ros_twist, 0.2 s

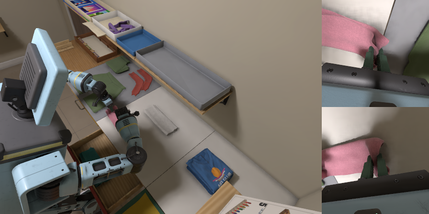R 510 1 805, 15 17 -97, 2 -99 -17, 11. L 505 200 805, 15 -17 -97, 1 99 -17, 10. Base. Camera 201 -669 1831, 44 49 -75, 77 -64 3

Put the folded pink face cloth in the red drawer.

right_twist: {linear: {x: -0.006, y: -0.004, z: 0.043}, angular: {x: 0.05, y: 0.05, z: -0.01}}
right_gripper: {position: 0.006}
left_twist: {linear: {x: -0.007, y: 0.002, z: 0.043}, angular: {x: -0.08, y: 0.05, z: -0.02}}
left_gripper: {position: 0.005}
cmd_vel: {linear: {x: 0.000, y: 0.000}, angular: {z: 0.00}}
